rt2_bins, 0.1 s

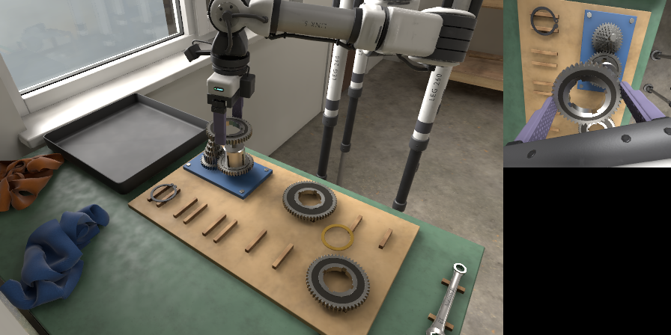R 747 -161 174, 4 -7 -100, -97 -26 -2, 89. Camera 1232 205 545, -66 -43 -62, -53 85 -3

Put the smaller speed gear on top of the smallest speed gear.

0 125 127 127 127 129 114 81
